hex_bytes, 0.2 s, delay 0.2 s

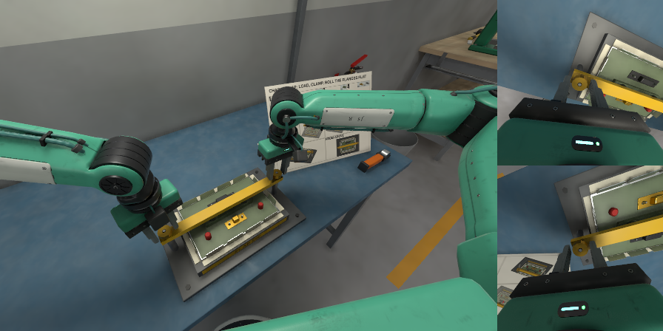R 83 427 395, 0 100 0, -89 0 -46, 38. L -193 425 213, 0 100 0, 72 1 70, 38. Base. Head -10 45. Camera 1396, 0 71 70, 100 0 0

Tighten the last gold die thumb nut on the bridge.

7FA7FF7FF7FF7FF784FFF7FE8017F97F5811761FF9800800800800800
